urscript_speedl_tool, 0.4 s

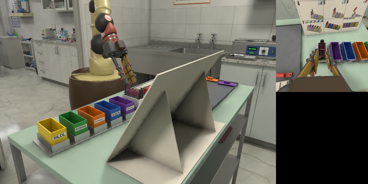R -39 232 827, 39 80 -45, -69 -6 -72, 25. Base. Camera 1226, 0 32 95, 100 0 0

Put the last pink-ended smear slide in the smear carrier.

speedl(in_tool([-0.003, 0.006, 0.005, 0.09, -0.01, 0.06]), a=5)
rq_move(222)
set_base([0.000, 0.000, 0.000])
